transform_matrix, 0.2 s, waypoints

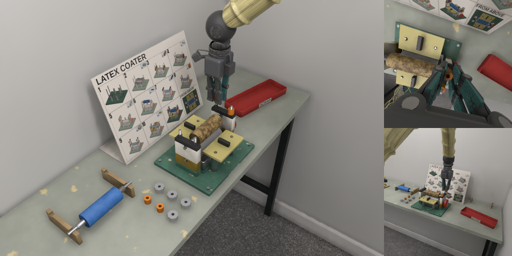R 696 -483 178, 1 0 -100, -27 -96 0, 15. Base. Camera 432 397 792, 29 -72 -63, -93 -37 0
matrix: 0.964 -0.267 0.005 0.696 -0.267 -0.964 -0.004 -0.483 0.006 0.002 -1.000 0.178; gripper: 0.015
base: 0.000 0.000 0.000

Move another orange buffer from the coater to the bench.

matrix: 0.964 -0.266 0.004 0.696 -0.266 -0.964 -0.004 -0.471 0.005 0.003 -1.000 0.205; gripper: 0.000
